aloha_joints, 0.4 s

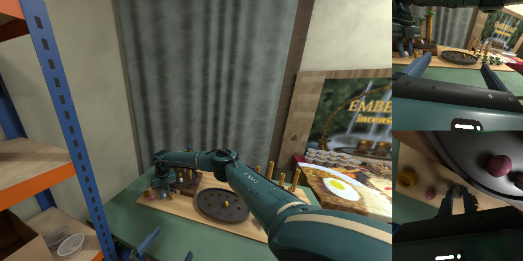R joints 83 28 -98 51 -88 77 -143, 608 -253 24, 0 0 -100, -23 -97 0, 22. L joints 28 22 -73 111 155 7 58, 344 -156 111, 33 -94 7, -94 -34 0, 110. Torso joints 357. Base. Head -38 18. Camera 103 -57 530, 75 -58 -31, -61 -79 0
[0.483, 0.383, -1.275, 1.945, 2.697, 0.117, 1.016, 1.00, 1.453, 0.481, -1.711, 0.898, -1.532, 1.350, -2.493, 0.20, 0.357, 0.000, 0.000, 0.000, -0.662, 0.313]

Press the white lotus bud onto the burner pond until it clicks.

[0.483, 0.384, -1.275, 1.946, 2.696, 0.118, 1.016, 1.00, 1.483, 0.492, -1.705, 0.918, -1.526, 1.381, -2.486, 0.17, 0.357, 0.000, 0.000, 0.000, -0.661, 0.313]
